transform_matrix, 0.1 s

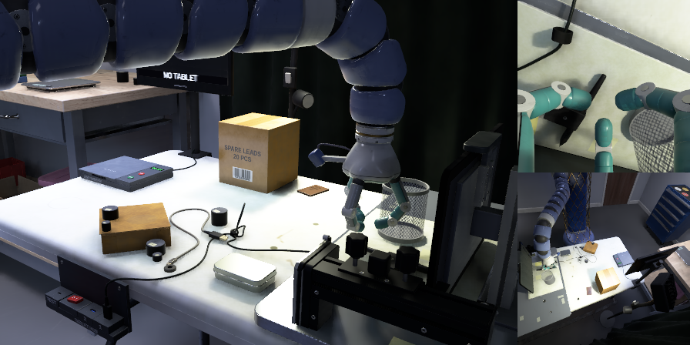R 902 -468 55, -1 0 -100, 99 -14 -1, 27, tips 0 -22 133, 18 10 133, -18 11 133. Camera 173 -734 392, 79 53 -31, 56 -83 2
matrix: 0.139 0.990 -0.006 0.902 0.990 -0.139 -0.001 -0.468 -0.002 -0.006 -1.000 0.055; gripper: 0.027; thumb: 0.000 -0.022 0.133; index: 0.018 0.010 0.133; middle: -0.018 0.011 0.133

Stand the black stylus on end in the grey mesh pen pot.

matrix: 0.139 0.990 -0.006 0.901 0.990 -0.139 -0.001 -0.469 -0.002 -0.006 -1.000 0.043; gripper: 0.026; thumb: 0.000 -0.021 0.133; middle: -0.019 0.011 0.132
